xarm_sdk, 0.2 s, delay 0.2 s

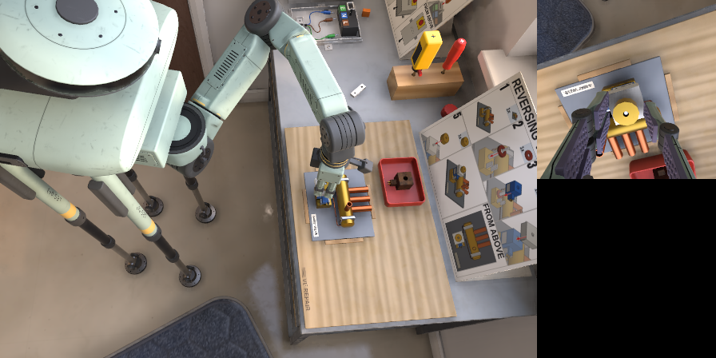R 579 -13 104, 0 0 -100, 6 100 0, 41. Base. Camera 510 -438 1053, -7 39 -92, 98 17 0
arm.set_servo_cartesian([579.1, -13.5, 104.0, 180.0, 0.0, 176.8])
arm.set_gripper_position(292)
base.move(0.0, 0.0, 0.0)

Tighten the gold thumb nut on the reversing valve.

arm.set_servo_cartesian([579.1, -13.5, 103.4, 180.0, 0.0, 176.7])
arm.set_gripper_position(150)
base.move(-0.1, 0.1, 0.0)
